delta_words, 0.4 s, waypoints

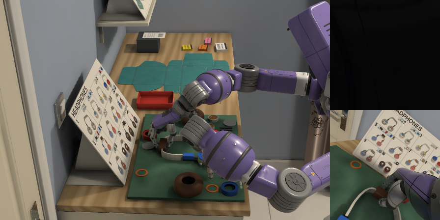R -35 949 1471, -5 100 0, -99 -5 9, 20, tips 15 29 124, 24 64 125, 6 64 125, -10 43 56. L 124 910 1253, 0 100 0, -45 0 -89, 31, tips 15 -24 124, 24 -70 125, 6 -70 125, -10 -41 66. Base. Camera 988, -1 48 87, 100 3 0

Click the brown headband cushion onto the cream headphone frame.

R right 1 down 1 open 4t500497500i500503500m500502500r500500500 L right 0 open 1t500500500m500500500r500500500 B500500500
